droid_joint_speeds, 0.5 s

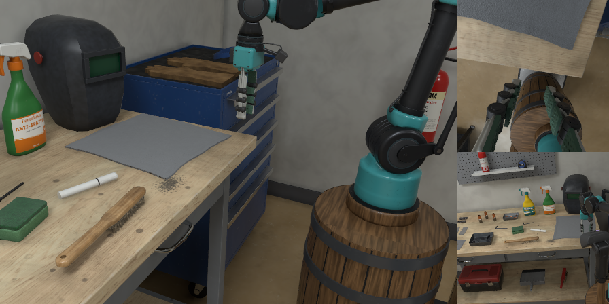R joints -23 -10 105 1 90 26, 584 122 1019, -1 1 -100, -6 -100 -1, 38. Camera 220 1133 1370, 34 -85 -41, -92 -39 5

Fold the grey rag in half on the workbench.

[0.37, 0.27, 0.25, 0.00, 0.00, -0.34, 0.67]
